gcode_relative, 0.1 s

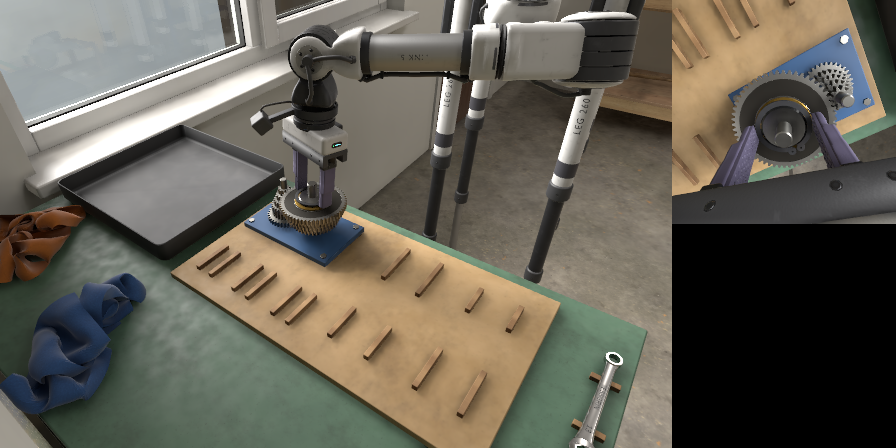R 715 -176 109, 9 -3 -100, -34 -94 0, 59. Camera 1232 205 545, -66 -43 -62, -53 85 -3

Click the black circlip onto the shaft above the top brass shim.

G91 G1 X-0.5 Y0.9 Z-0.9 A0.4 B1.0 C0.1 S44.5
